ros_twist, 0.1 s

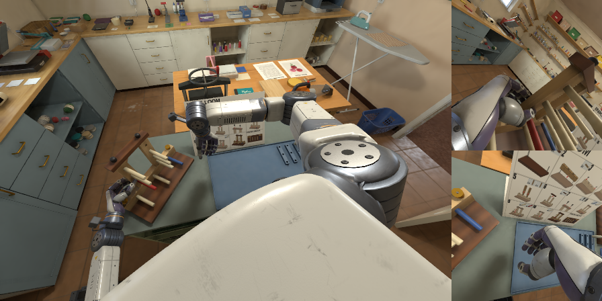R 457 -185 1050, -29 38 -88, 49 -73 -48, 25, tips 14 27 124, 21 67 126, 4 67 125, -13 67 122, -28 69 109. L 561 117 995, 40 -91 -11, -91 -40 -2, 16, tips 18 -33 124, 22 -64 127, 4 -64 126, -13 -63 122, -27 -59 108. Base. Camera 105 -43 1610, 45 -34 -82, -61 -79 0

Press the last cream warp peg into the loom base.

right_twist: {linear: {x: -0.077, y: -0.245, z: -0.026}, angular: {x: -0.74, y: 0.09, z: 0.56}}
right_gripper: {position: 0.024}
right_thumb: {thumb_x: 0.000, thumb_y: 0.000, thumb_z: 0.000}
right_index: {index_x: 0.000, index_y: 0.000, index_z: 0.000}
right_middle: {middle_x: 0.000, middle_y: 0.000, middle_z: 0.000}
right_ring: {ring_x: 0.000, ring_y: 0.000, ring_z: 0.000}
right_little: {little_x: 0.000, little_y: 0.000, little_z: 0.000}
left_twist: {linear: {x: 0.000, y: 0.000, z: 0.000}, angular: {x: 0.00, y: 0.00, z: 0.00}}
left_gripper: {position: 0.001}
left_thumb: {thumb_x: 0.000, thumb_y: 0.000, thumb_z: 0.000}
left_index: {index_x: 0.000, index_y: 0.000, index_z: 0.000}
left_middle: {middle_x: 0.000, middle_y: 0.000, middle_z: 0.000}
left_ring: {ring_x: 0.000, ring_y: 0.000, ring_z: 0.000}
left_little: {little_x: 0.000, little_y: 0.000, little_z: 0.000}
cmd_vel: {linear: {x: 0.000, y: 0.000}, angular: {z: 0.00}}
